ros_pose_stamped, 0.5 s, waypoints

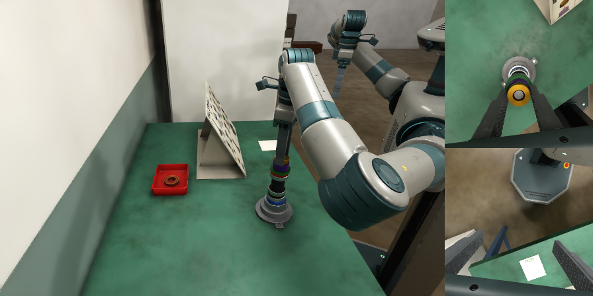R 338 -155 273, 0 0 -100, 0 100 0, 128. L 432 353 213, 0 0 -100, 0 -100 0, 42. Base. Camera 321 998 616, 36 -78 -51, -90 -43 1
right_pose: {position: {x: 0.3384, y: -0.1552, z: 0.2730}, orientation: {x: 0.000, y: -1.000, z: 0.001, w: 0.001}}
right_gripper: {position: 0.1280}
left_pose: {position: {x: 0.4319, y: 0.3532, z: 0.2134}, orientation: {x: -1.000, y: 0.001, z: -0.002, w: 0.001}}
left_gripper: {position: 0.0417}
base: {forward: 0.0000, left: 0.0000, turn_left: 0.000}

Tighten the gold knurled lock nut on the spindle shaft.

right_pose: {position: {x: 0.3386, y: -0.1554, z: 0.2729}, orientation: {x: 0.000, y: -1.000, z: 0.001, w: 0.001}}
left_pose: {position: {x: 0.4320, y: 0.3529, z: 0.2133}, orientation: {x: -0.986, y: 0.168, z: -0.001, w: 0.000}}
left_gripper: {position: 0.0012}
base: {forward: -0.0001, left: 0.0000, turn_left: 0.000}
